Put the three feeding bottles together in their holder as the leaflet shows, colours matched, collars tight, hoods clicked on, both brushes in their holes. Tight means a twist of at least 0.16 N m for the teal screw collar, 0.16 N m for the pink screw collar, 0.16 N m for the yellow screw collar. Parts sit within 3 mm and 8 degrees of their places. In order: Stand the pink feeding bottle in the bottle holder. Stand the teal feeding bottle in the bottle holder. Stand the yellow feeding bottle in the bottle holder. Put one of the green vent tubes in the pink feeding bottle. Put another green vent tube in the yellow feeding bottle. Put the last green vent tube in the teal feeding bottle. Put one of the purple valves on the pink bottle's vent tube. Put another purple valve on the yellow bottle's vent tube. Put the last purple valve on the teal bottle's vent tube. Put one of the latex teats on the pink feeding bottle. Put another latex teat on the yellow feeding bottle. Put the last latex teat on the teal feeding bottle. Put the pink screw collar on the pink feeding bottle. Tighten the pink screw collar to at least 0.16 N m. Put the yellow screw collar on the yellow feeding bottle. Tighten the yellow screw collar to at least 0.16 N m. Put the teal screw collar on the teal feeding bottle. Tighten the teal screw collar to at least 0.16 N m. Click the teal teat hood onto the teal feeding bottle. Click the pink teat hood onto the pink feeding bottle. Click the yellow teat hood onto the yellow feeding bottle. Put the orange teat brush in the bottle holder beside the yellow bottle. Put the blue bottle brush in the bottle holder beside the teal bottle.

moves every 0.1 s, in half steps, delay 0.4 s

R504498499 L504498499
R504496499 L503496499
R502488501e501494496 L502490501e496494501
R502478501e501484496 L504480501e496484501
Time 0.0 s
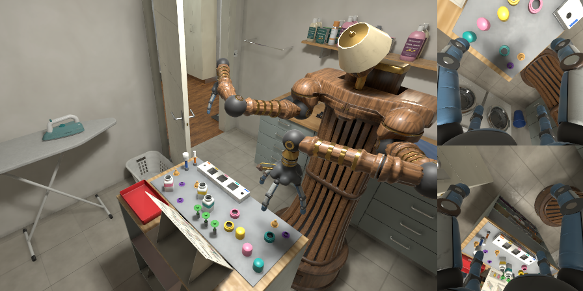C535 R509680628500600500564500423196t500390679i609500679m500609679r391500679e525628528 L572691439500600500436500577195t500610679i610500679m500390679r390500679e660615384

R504470501e501476496 L504470501e496476499
R504464499e501468496 L504464499e496470499
R504454499e502462494 L504456499e496464499
R504448499e501458496 L504450499e497458501
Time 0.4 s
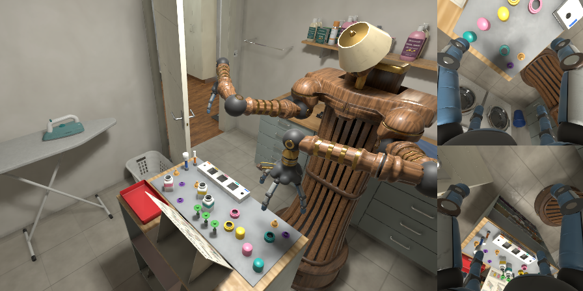C535 R508678628500600500564500423196t500390679i609500679m500609679r391500679e525627528 L572689439500600500436500577195t500610679i610500679m500390679r390500679e660614384

R504448499e501458496 L503448499e497458501
R504454501e501460496 L502454501e496462501
R502458501e501462496 L504460501e496464501
R503458499e501464496 L504460501e496464501
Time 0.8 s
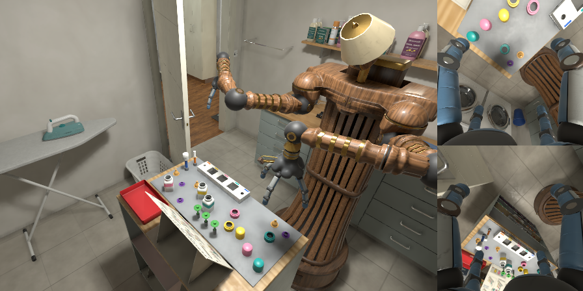C535 R509668628500600500564500423196t500390679i609500679m500609679r391500679e525617528 L572679439500600500436500577195t500610679i610500679m500390679r390500679e661604384

R504456499e501464496 L504458499e496464499
R504456499e501462496 L504456499e496462499
R504454501e501460496 L504456499e496462501
R504458501e501464496 L504458499e496464501
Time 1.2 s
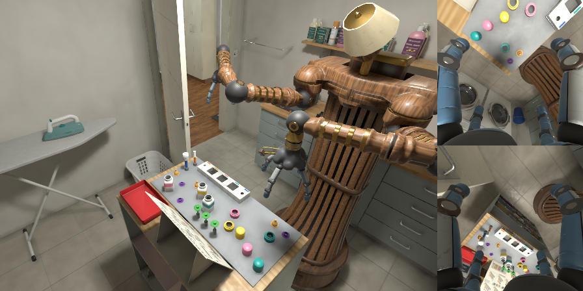C535 R508658628500600500564500423196t500390679i609500679m500609679r391500679e525607528 L572669439500600500436500577195t500610679i610500679m500390679r390500679e661595385

R504460499e502466494 L504462501e496466501
R503462499e502468494 L502462501e496468501
R503464499e501470496 L503466499e496470499
R504462499e501468496 L504462499e496468499
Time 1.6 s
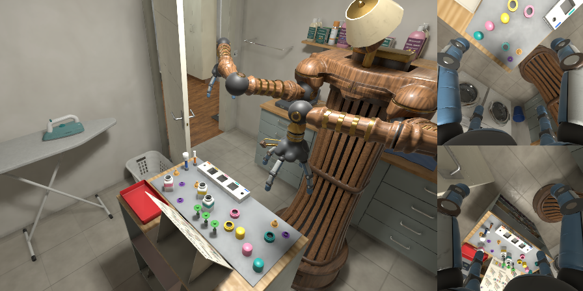C535 R509650628500600500564500423196t500390679i609500679m500609679r391500679e525600528 L572661439500600500436500577195t500610679i610500679m500390679r390500679e661588385

R504460499e501466496 L504460499e496466499
R504458501e501464496 L504458499e496464501
R504460501e501466496 L504462501e496466501
R504464499e502470494 L504466501e496470499
